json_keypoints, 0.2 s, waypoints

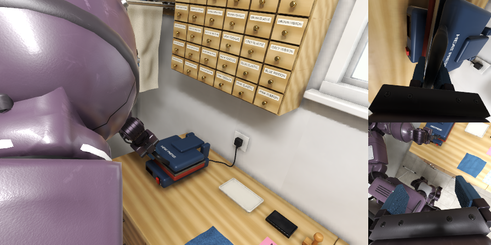R 390 -174 1414, 41 44 -80, 60 -79 -12, 94. L 677 88 960, 55 1 -84, 84 0 55, 20. Camera 245 -548 1529, 60 65 -47, 76 -64 9
{"right": {"points": [341.3, -226.7, 1510.1, 356.0, -129.5, 1420.8, 424.8, -219.3, 1407.1]}, "left": {"points": [611.4, 87.5, 1060.2, 693.8, 88.3, 970.6, 660.0, 88.2, 948.6]}}

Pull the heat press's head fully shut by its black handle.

{"right": {"points": [341.6, -225.9, 1510.7, 356.4, -128.8, 1421.4, 425.3, -218.6, 1407.8]}, "left": {"points": [613.4, 88.5, 1054.5, 708.5, 89.7, 972.7, 646.4, 89.9, 933.5]}}
